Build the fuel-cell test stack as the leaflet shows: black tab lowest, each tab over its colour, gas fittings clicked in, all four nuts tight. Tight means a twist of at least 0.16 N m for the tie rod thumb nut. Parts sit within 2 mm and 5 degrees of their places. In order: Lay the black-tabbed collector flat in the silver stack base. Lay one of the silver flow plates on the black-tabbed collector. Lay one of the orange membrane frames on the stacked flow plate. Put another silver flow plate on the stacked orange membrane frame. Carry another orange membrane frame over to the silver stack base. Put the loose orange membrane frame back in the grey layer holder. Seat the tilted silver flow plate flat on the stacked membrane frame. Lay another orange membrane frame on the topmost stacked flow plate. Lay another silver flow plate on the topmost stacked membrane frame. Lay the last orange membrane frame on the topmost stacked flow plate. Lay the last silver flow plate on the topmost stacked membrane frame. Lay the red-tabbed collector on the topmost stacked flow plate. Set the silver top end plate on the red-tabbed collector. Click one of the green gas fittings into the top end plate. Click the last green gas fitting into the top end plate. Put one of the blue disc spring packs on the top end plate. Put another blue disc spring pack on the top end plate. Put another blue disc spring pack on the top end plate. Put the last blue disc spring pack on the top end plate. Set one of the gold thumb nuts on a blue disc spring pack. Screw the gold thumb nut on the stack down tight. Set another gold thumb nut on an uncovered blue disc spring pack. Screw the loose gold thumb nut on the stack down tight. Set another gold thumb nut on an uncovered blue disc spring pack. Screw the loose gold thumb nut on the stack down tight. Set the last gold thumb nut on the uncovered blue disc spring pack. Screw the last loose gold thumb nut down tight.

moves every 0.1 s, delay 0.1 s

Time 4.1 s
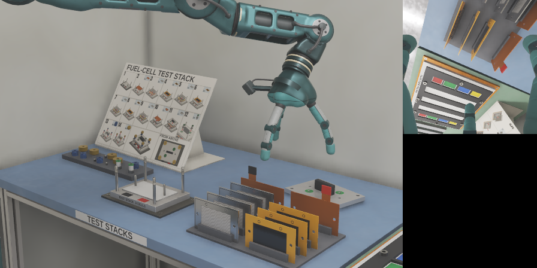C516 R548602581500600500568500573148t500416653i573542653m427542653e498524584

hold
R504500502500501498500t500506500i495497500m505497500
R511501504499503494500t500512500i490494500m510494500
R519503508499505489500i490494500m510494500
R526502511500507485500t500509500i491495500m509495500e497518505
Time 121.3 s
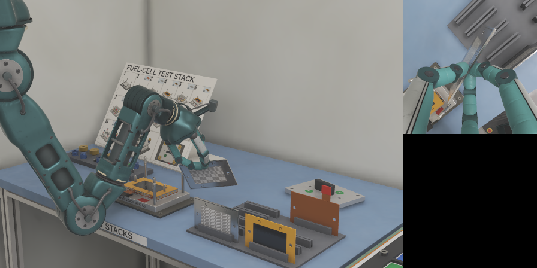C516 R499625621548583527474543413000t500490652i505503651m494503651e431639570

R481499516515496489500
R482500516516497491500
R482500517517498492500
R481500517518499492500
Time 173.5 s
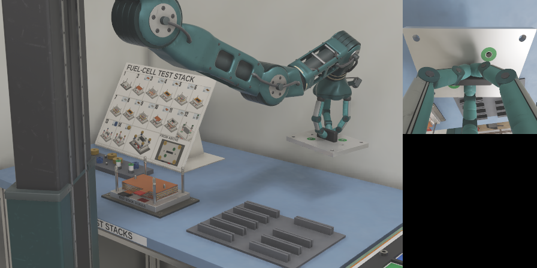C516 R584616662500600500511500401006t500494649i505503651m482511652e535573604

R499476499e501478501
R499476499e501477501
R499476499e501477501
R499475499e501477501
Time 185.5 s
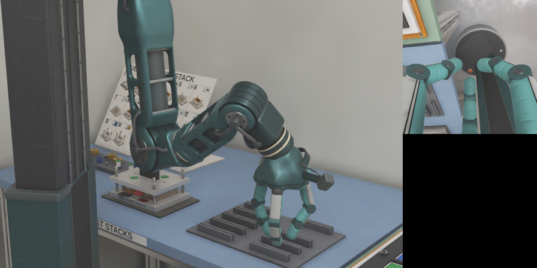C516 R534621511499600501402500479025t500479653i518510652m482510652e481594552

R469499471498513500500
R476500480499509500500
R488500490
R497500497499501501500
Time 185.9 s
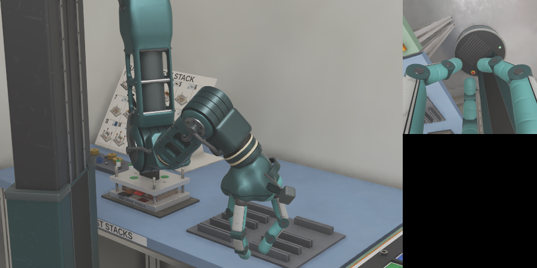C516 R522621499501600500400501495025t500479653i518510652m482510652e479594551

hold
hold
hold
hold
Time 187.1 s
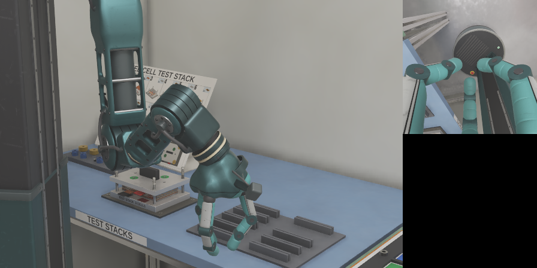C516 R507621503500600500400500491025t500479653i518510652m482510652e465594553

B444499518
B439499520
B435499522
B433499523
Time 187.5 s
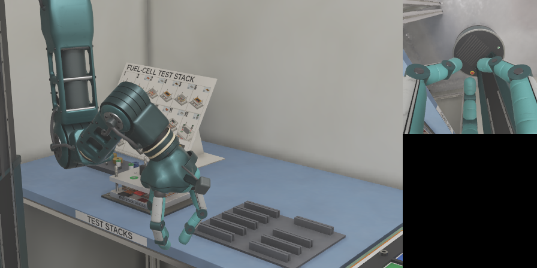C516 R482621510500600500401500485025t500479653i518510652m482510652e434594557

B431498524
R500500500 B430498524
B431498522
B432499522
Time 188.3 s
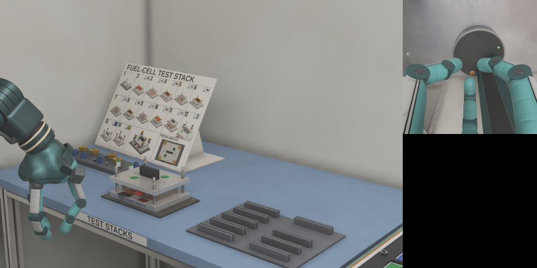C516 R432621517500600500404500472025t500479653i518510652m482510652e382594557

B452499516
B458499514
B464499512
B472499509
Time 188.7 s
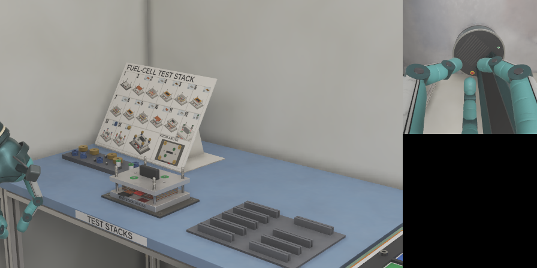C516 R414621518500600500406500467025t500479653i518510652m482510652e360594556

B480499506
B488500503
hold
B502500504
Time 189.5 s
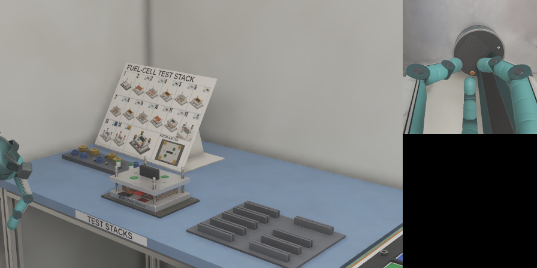C516 R413621523500600500408500460025t500479653i518510652m482510652e354594556

R501500501 B517500542
B519501548
B522501554
B524501559
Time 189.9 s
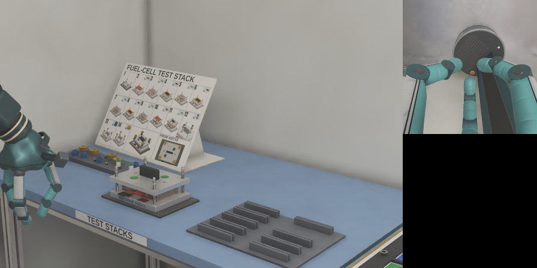C516 R425621538500600500415500448025t500479653i518510652m482510652e362594562

R500500501 B526501564
B528502570
B530502575
B532502577
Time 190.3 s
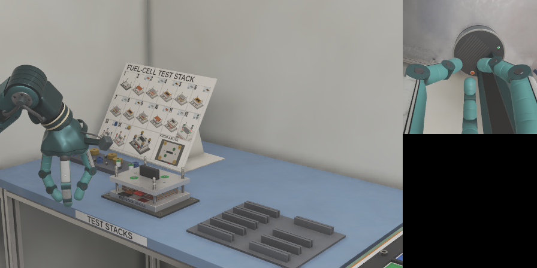C516 R438621562500600500427500431025t500479653i518510652m482510652e372594573

B533502580
B533503583
B534503584
B535503583
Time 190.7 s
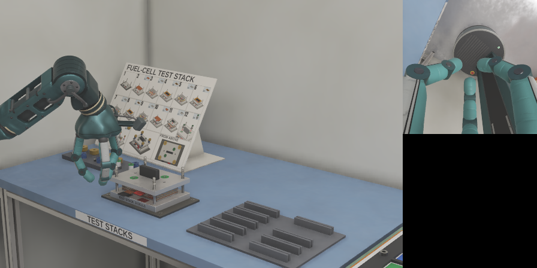C516 R448621594500600500446500416025t500479653i518510652m482510652e380594588

B534503582
B533503581
B533503580
B533503578
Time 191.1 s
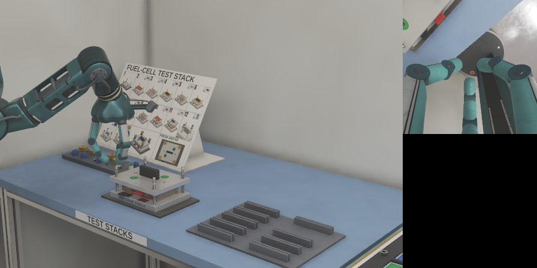C516 R449621623500600500466500406025t500479653i518510652m482510652e384594601

B532503575
B530502570
B528502566
B526502563
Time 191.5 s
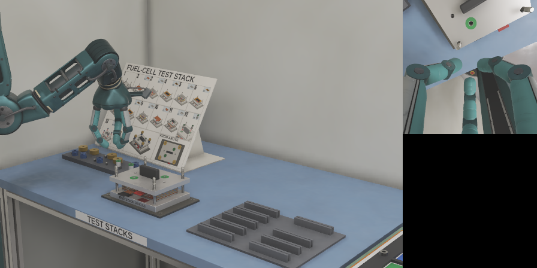C516 R442621657500600500491500400025t500479653i518510652m482510652e385594621

B524502557
B522502551
B519501545
B516501539
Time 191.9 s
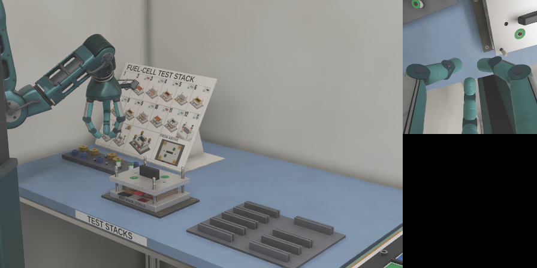C516 R434621677500600500508500400025t500479653i518510652m482510652e383594632

B513501533
B511501526
B508501518
B505501511
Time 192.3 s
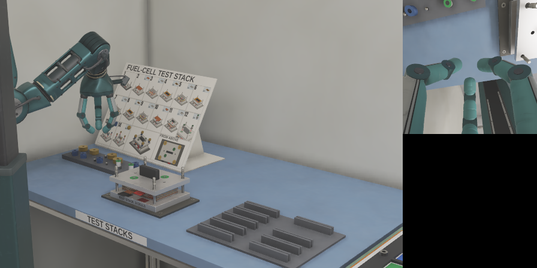C516 R428621686500600500515500401025t500479653i518510652m482510652e382594637

R501500499
hold
hold
hold
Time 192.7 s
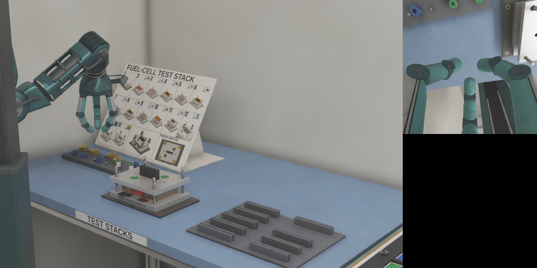C516 R428621687500600500516500401025t500479653i518510652m482510652e381594639

hold
R501502501
R508509504500502501500
R517517508501503501500
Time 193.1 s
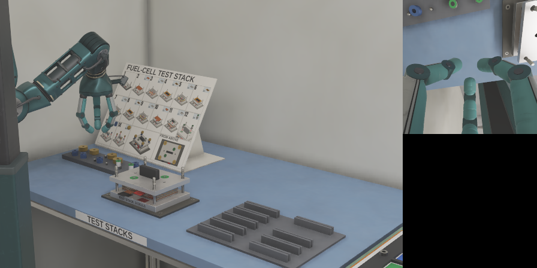C516 R429623688500600500515500401025t500479653i518510652m482510652e382594639

R526526512501503500500
R531533516
R533536517500502499500
R531535516
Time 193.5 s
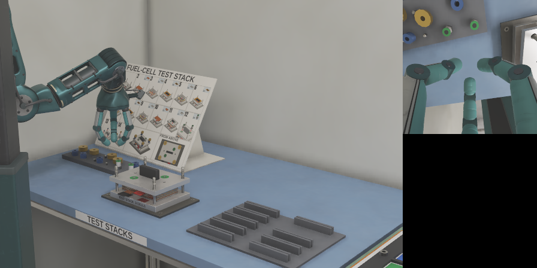C516 R440634694499600500512500401025t500479653i518510652m482510652e387593642

R523530511500502499500
R514523507500503499500
R507512503
hold
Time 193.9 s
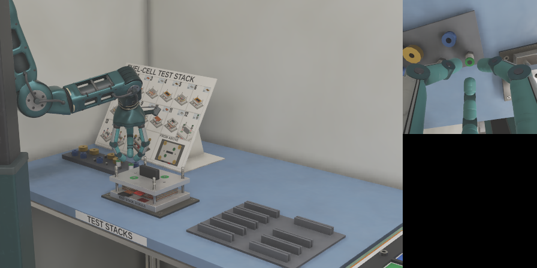C516 R449646699499600499509500400025t500479653i518510652m482510652e394591646

R500500500
hold
hold
hold
hold
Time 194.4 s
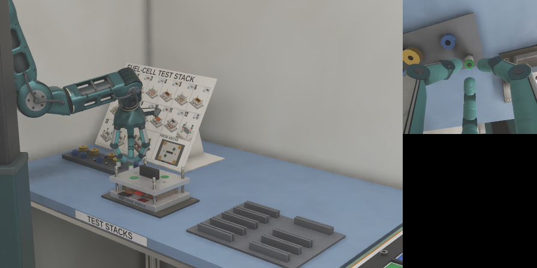C516 R449646699500600500509500400025t500479653i518510652m482510652e394591646

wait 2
R500507501t500501500
R500513501
R499514500
R500513500
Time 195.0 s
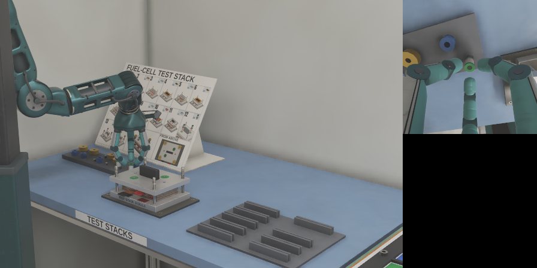C516 R449650699500600500509500400025t500479653i518510652m482510652e394591646

R500508500
hold
hold
Rt500503500i498499500m502499500
Rt500506500i496498500m504498500
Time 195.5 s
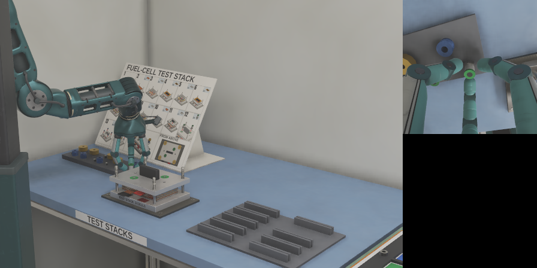C516 R449653699500600500509500400025t500480653i518510652m482510652e394591647

hold
Rt500506500i496498500m504498500
Rt500506500i496498500m504498500
Rt500506500i496498500m504498500
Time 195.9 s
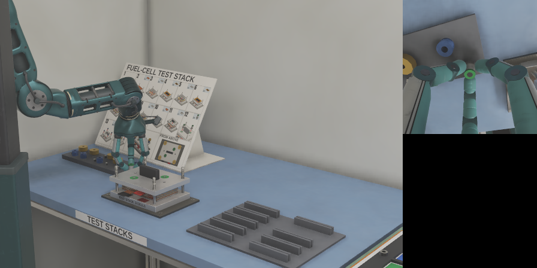C516 R449653699500600500509500400015t500486653i514508652m486508652e394591647

R499500500t500501500i496497500m504497500
Rt500506496i493496496m507496496
Rt500518489i479488485m521488485
Rt500529481i468481472m532481472
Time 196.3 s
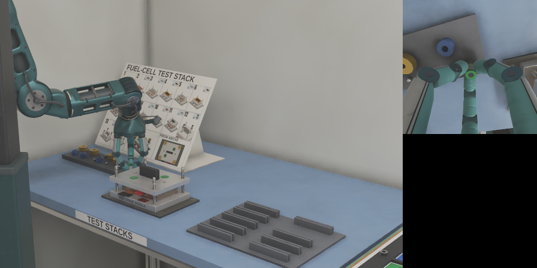C516 R449653699500600500509500400010t500488653i512507653m488507653e394591646

R500498500t500531478i465480468m535480468
R500487500500502500500t500530479i466480469m534480469
R501474499500504500500i466480470
R503463495500509500500
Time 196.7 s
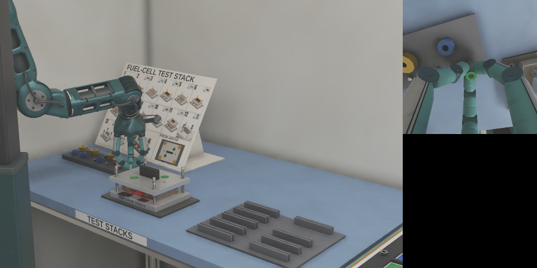C516 R449649699500600500507500400007t500490652i511506651m489506651e394591646

R506458489500515500500
R510464483500518501500
R514473478499519501500
R516482475499519500500
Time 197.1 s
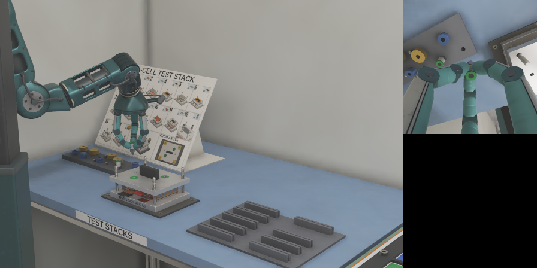C516 R452633693500600500484500401007t500490652i511506651m489506651e394591644

R516488474500518500500
R516494473500518500500
R517497472499519500500
R517499472499519500500
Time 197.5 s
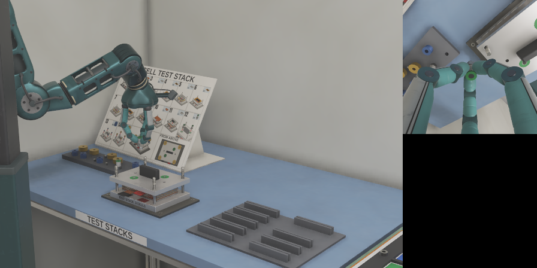C516 R460628681500600500457500410007t500490652i511506651m489506651e394592642

R518499472500518499500
R518500471500518499500
R519501469499518500500
R521506466499518500500
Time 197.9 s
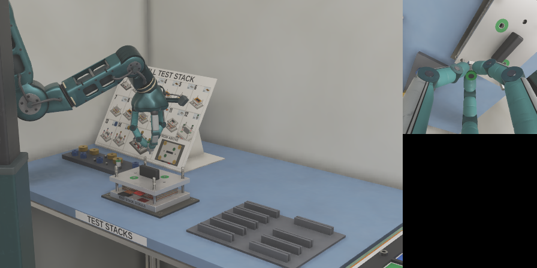C516 R468628669500600501433500426007t500490652i511506651m489506651e396591640

R521512466499517500500
R514518476500512500500
R506521488500507499500
R501515497
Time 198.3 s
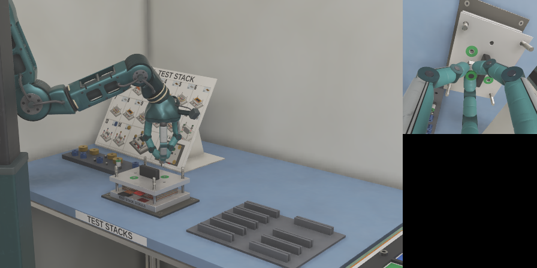C516 R476633657499600501419500441007t500490652i511506651m489506651e398591638

R500505500
hold
hold
R501502501499500502500
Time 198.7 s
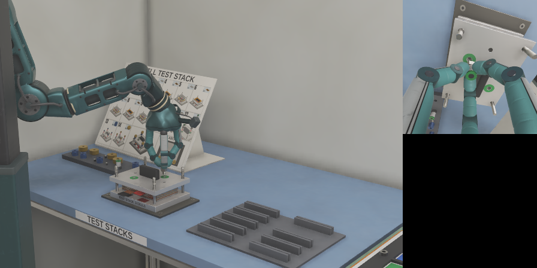C516 R476637656500600500418500443007t500490652i511506651m489506651e397591637

R502503502499500503500
R502503502
R501503501500500501500
R500504500
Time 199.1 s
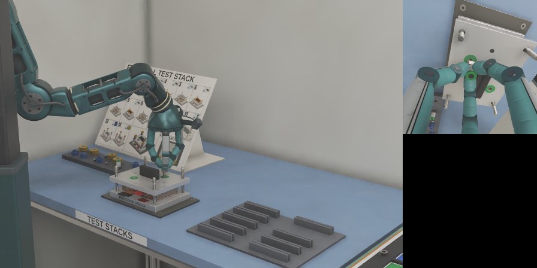C516 R477638657498600499418498443007t500490652i511506651m489506651e399591638

R500505500
R500506500
R499506500
hold
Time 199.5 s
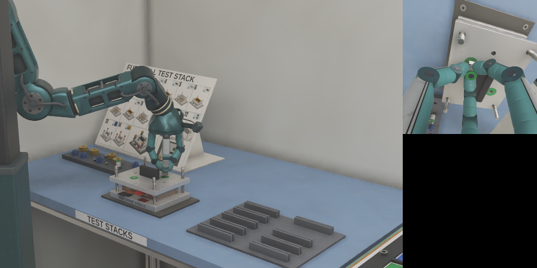C516 R477640657497600499418497443007t500490652i511506651m489506651e399590638

R500501500
hold
hold
R500504500
R500508500
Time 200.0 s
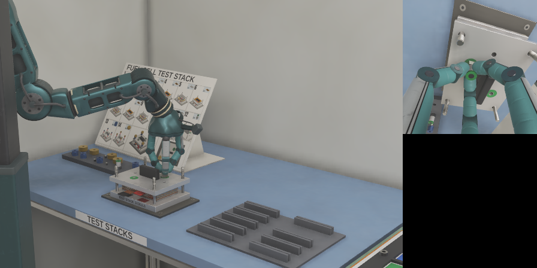C516 R477641657497600499418497443007t500490652i511506651m489506651e399591638

R499512500
R499515500
R499515500
hold
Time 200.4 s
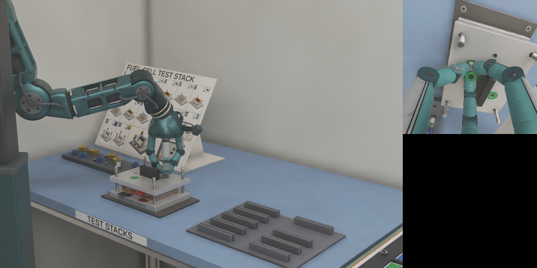C516 R477642657498600500418498443006t500491651i511506651m489506651e399590638

R499509500
R498504500
R499500500
R499497500
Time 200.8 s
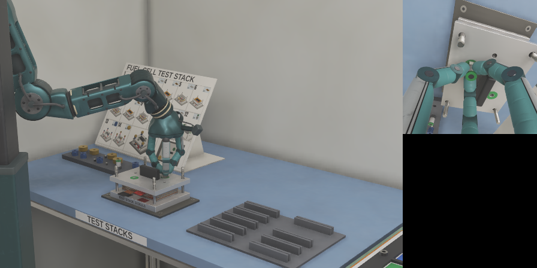C516 R477641657498600499418498443006t500490651i511506651m489506651e399591638

R499496500
hold
hold
hold
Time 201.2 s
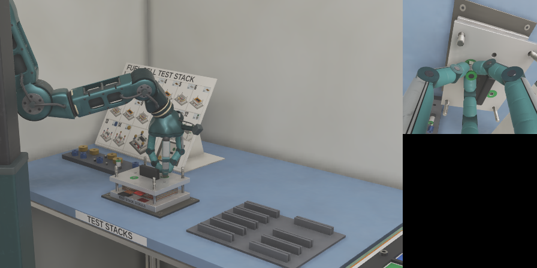C516 R477641657497600499418497443007t500490652i511506651m489506651e399591638

R500499500
R500501500t500523486i473484479m527484479
Rt500508496i490494494m510494494
Rt500499500i500500501m500500501
